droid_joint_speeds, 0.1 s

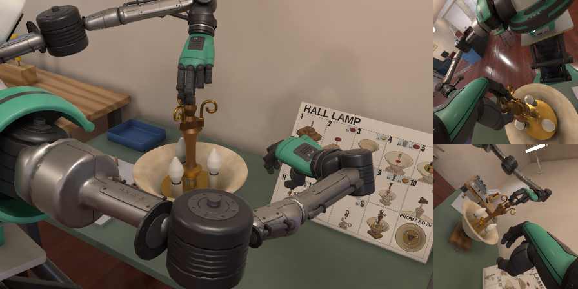R joints 81 83 -81 85 160 -69 -109, 490 -340 992, 34 47 -81, 0 87 50, 28, tips 15 25 124, 24 68 125, 6 69 125, -10 40 66, -21 39 60. L joints 109 -4 -87 37 133 -107 -95, 493 -68 1085, 0 0 -100, 83 55 0, 22, tips 14 -29 124, 25 -65 125, 6 -66 126, -10 -43 56, -22 -42 51. Torso joints 241. Base. Camera -200 -813 1504, 64 61 -47, 69 -72 1

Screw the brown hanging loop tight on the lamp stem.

[0.00, 0.01, 0.00, 0.02, 0.00, 0.01, 0.01, 0.70, 0.000, 0.000, 0.000, 0.000, 0.000, 0.000, 0.000, 0.000, 0.000, 0.000, 0.000, 0.000, 0.000, 0.000, 0.000, -0.04, 0.77, 0.08, 1.23, -0.04, 1.02, 1.39, 0.73, -0.001, 0.032, 0.001, -0.004, -0.027, 0.001, 0.000, -0.026, 0.001, 0.000, 0.000, 0.000, 0.000, 0.000, 0.000, 0.000, 0.000, 0.000, 0.00]
